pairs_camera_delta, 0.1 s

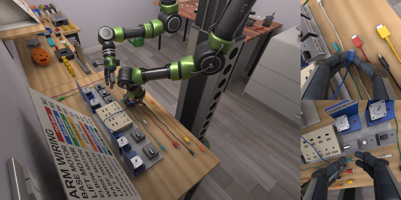R -207 -83 905, -11 82 56, -43 -55 72, 20, tips 0 -19 146, 12 18 147, -12 18 147. L -106 14 958, -31 42 85, 95 21 24, 9, tips 0 14 145, 12 -12 146, -12 -13 147. Base. Camera 1502, 2 -72 -70

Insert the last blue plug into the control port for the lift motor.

R: position x=+0 y=+0 z=+0 grip=+1 thumb thumb_x=+0 thumb_y=+0 thumb_z=+0 index index_x=+0 index_y=+0 index_z=+0 middle middle_x=+0 middle_y=+0 middle_z=+0 | L: grip=-9 thumb thumb_x=+0 thumb_y=-1 thumb_z=+0 index index_x=+0 index_y=-1 index_z=+0 middle middle_x=+0 middle_y=+1 middle_z=+0 | base forward=+0 left=+0 turn_left=+0.0
